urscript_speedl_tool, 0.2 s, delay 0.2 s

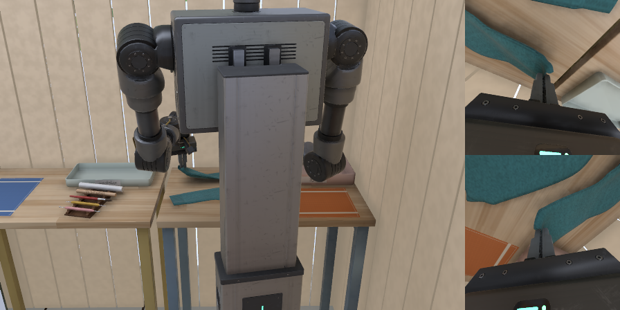R 109 725 1501, -1 99 16, -77 -11 63, 2. L -202 725 1569, -2 96 27, -96 6 -27, 3. Base. Camera 1600, 0 40 92, 100 0 0

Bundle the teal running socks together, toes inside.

speedl(in_tool([0.004, 0.000, -0.018, -0.05, -0.02, 0.00]), a=5) # right
rq_move(255) # right
speedl(in_tool([0.002, 0.005, -0.020, -0.01, 0.01, 0.02]), a=5) # left
rq_move(242) # left
set_base([0.000, 0.000, 0.00])
